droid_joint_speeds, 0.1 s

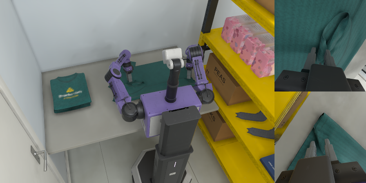R joints 128 1 -20 82 40 -90 133, 471 -351 35, -44 11 -89, -67 61 41, 26. L joints 103 14 54 53 -8 -111 -16, 562 136 34, -40 -6 -91, -90 -15 41, 26. Torso joints 649. Base. Camera -780 417 1423, 64 -17 -75, -25 -97 0

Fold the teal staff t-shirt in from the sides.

[0.18, -0.10, -0.05, 0.25, -0.10, 0.68, -0.33, 0.72, 0.13, 0.07, -0.02, 0.25, -0.53, 0.57, -0.12, 0.73, 0.001, 0.000, 0.000, 0.00]
